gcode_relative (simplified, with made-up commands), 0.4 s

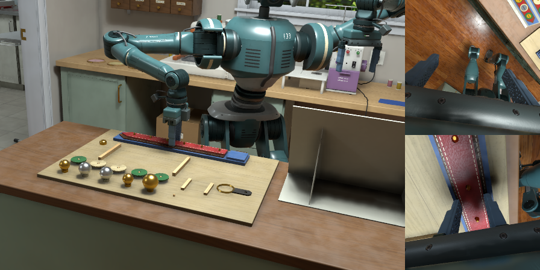R 248 -356 44, 0 0 -100, -85 53 0, 39. L 364 204 322, 0 0 -100, 0 -100 0, 110. Base. Camera 1588 -613 581, -90 24 -35, 23 97 6

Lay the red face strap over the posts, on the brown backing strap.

T1 G91 G1 X-0.7 Y0.1 Z-3.2 A0.0 B0.0 C0.0 S28.8
